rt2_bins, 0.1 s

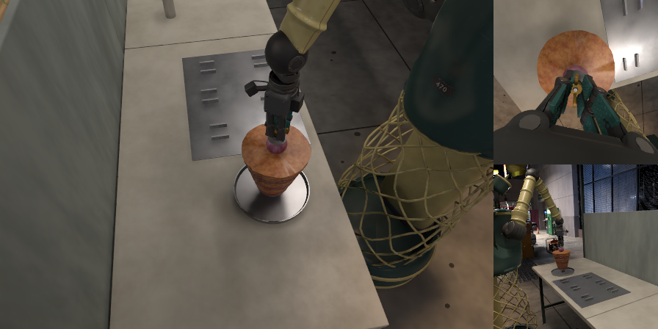R 591 -135 308, 1 0 -100, -82 -57 -1, 16. Base. Camera 939 329 966, -28 -50 -82, -87 49 0

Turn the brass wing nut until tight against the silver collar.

0 128 128 128 127 128 125 255 128 128 128
